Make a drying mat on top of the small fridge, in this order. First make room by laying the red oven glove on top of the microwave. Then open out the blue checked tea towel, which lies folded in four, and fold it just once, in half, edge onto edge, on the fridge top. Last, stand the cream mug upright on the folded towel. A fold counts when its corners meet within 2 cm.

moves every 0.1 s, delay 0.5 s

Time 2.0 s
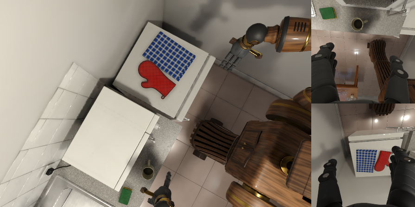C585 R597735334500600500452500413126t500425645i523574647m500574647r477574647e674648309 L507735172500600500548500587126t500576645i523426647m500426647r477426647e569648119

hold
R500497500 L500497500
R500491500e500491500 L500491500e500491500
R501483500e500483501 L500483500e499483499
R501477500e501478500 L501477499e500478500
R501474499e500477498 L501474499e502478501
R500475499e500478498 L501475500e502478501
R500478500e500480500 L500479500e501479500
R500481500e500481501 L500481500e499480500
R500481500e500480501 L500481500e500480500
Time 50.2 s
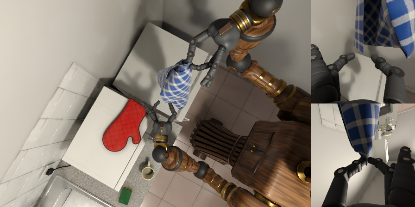C585 R527638296424537447556497417000t500499643i523589640m500517645r477578645e589699315 L512731271509514599600499491038t500529645i523399631m500473647r477400631e565777182

L501501515
L501500508
L501500502
hold
L500500499
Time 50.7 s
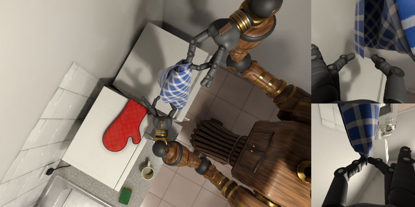C585 R527638296424537447556497417000t500499643i523589640m500517645r477578645e589699315 L512732279509514599600499491038t500529645i523399631m500473647r477400631e568775191

hold
hold
hold
Lt500495500i500498498m500505500r500498498
hold
Lt500495500m500505500
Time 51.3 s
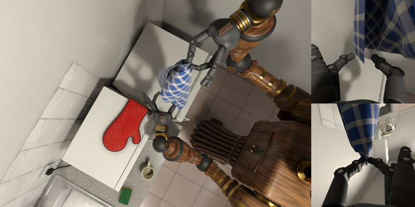C585 R527638296424537447556497417000t500499643i523589640m500517645r477578645e589699315 L512732282509514599600499491038t500529645i523399631m500473647r477400631e569774193

Lt500495500i500498498m500505500
Lt500495500m500505500
Lt500495500m500505500
Lt500495500m500505500
Lt500495500m500505500
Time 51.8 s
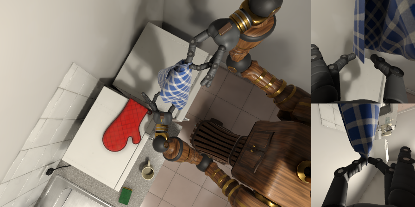C585 R527638296424537447556497417000t500499643i523589640m500517645r477578645e589699315 L512732282509514599600499491032t500526645i523399631m500476647r477400632e569774193

Lt500495500m500505500
Lt500495500m500505500
Lt500495500m500505500
Lt500495500m500505500
Lt500495500m500505500
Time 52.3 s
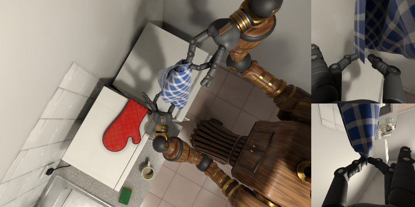C585 R527638296424537447556497417000t500499643i523589640m500517645r477578645e589699315 L512732282509514599600499491019t500520645i523400631m500483647r477400632e569774193

Lt500495500m500505500
Lt500495500m500505500
Lt500495500m500506500
Lt500494499m500507499
Lt500493499m500508499
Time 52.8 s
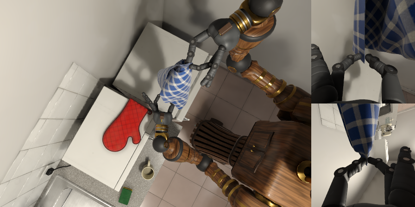C585 R527638296424537447556497417000t500499643i523589640m500517645r477578645e589699315 L512732282509514599600499491005t500512645i523400631m500490647r477400632e569774193

Lt500487494i500499499m500520490r500498498
Lt500475486i500501501m500536476r500501501
Lt500464476i500505504m500548459r500504503
Li500507505r500506505
Li500507505r500507505
Li500507505r500507505
Li500507504
